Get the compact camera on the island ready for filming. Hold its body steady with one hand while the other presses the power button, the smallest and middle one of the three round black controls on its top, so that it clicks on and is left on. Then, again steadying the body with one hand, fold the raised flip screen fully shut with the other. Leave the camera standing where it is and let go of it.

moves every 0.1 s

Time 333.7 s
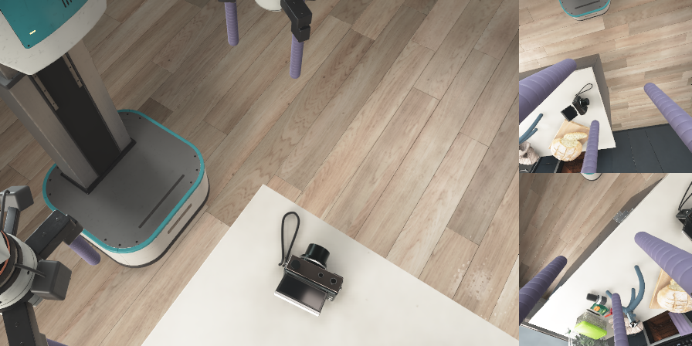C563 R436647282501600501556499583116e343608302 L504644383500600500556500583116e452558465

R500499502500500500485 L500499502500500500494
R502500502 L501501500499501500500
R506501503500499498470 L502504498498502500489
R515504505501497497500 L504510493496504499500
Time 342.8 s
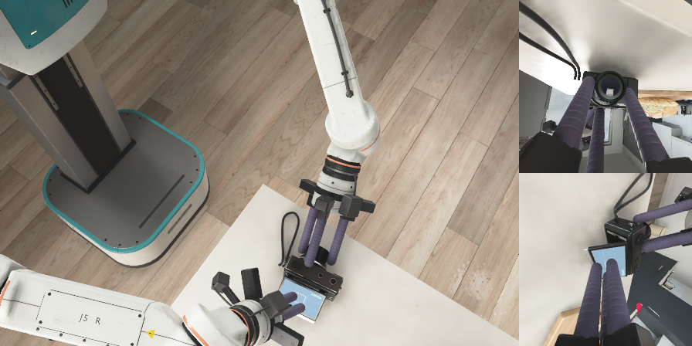C563 R514713296554576537483467593010e386653303 L522713316474561425596526488051e504638449

R501512507
R501510507
R502507508
R502505508
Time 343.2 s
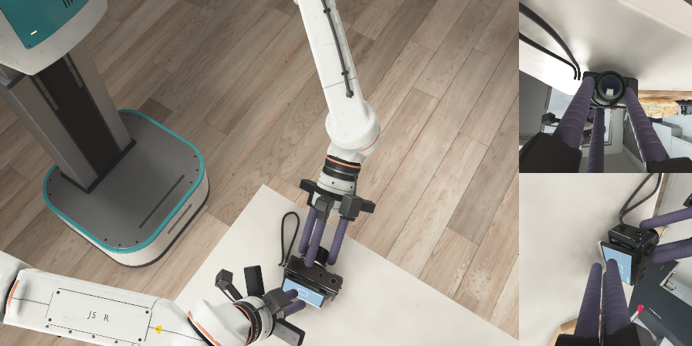C563 R515718299553576537483467593010e386656303 L522713316474561425596526488051e504638449

R502503507
R502502505
R501500504
R501500504
hold
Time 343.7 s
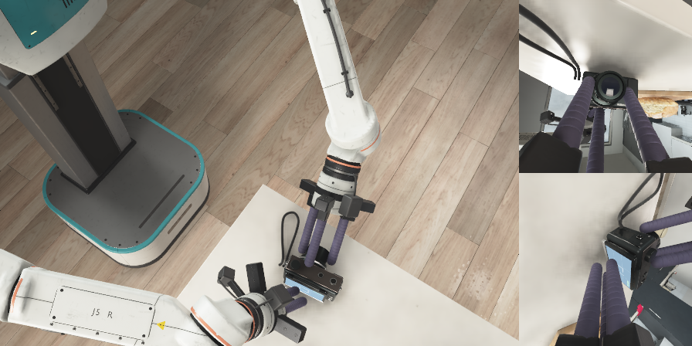C563 R516719300554576536483467593010e387656304 L522713316474561425596526489051e504638449

hold
R500500501 L499499501500500500523
R498498497
R494494491
R490487487
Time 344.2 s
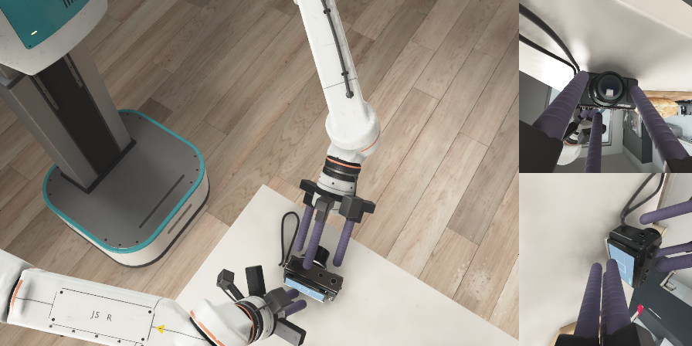C563 R515718298553576537483467593010e386656303 L523713316474561425596526489074e503638449

R488481486
R487476487500500500515 L499497503
R487473489 L500494506
R487473491500500500526 L503489511
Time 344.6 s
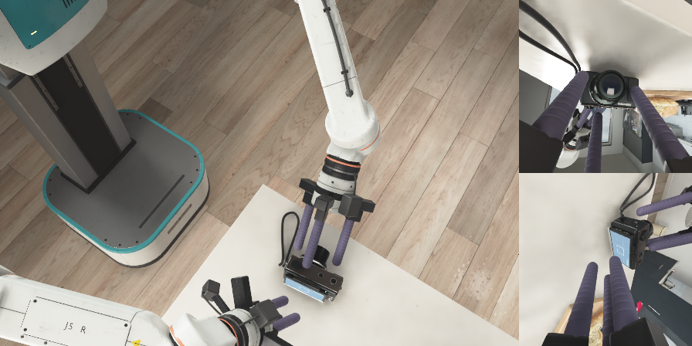C563 R509709292554576537483467593025e382651301 L522712316474561425596526489074e504637450

R489473493 L508480519
R490475495500500500516 L511470525
R492478497 L512462529
R492483497500500500516 L509460528
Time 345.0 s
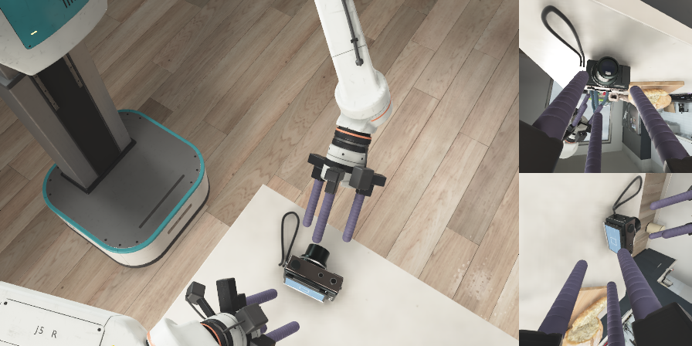C563 R505699289554576536483467593055e378647299 L527701326475561425596526489074e507628460

R494488498 L506467522
R496493500 L502479514
R498497501 L501490507
hold
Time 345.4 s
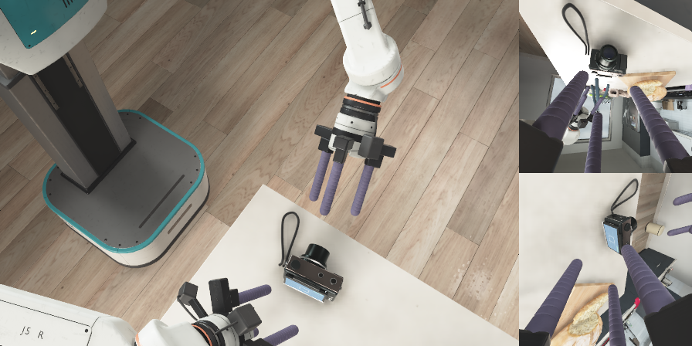C563 R503695288554576536483467593070e376645299 L528691332475561425596526489074e507621467

hold
hold
hold
hold
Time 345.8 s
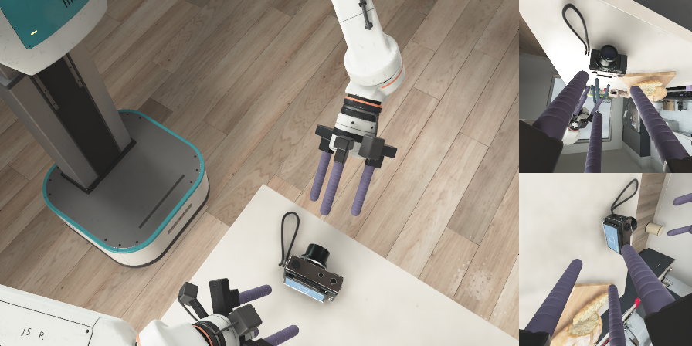C563 R504696288554576537483467593070e376645299 L529691332474561425596526489074e507621467

hold
hold
hold
hold
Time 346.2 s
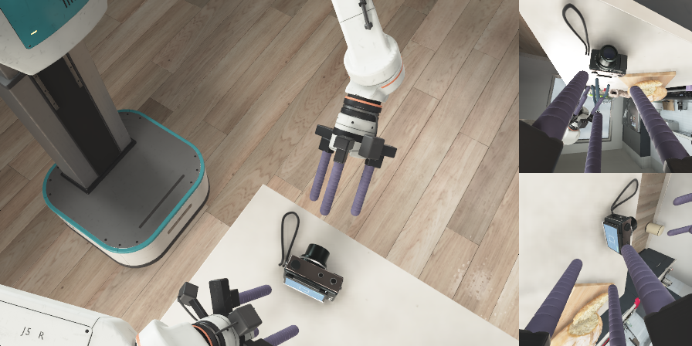C563 R504696288554576536483467593070e376645299 L529691332474561425596526489074e507621467

done
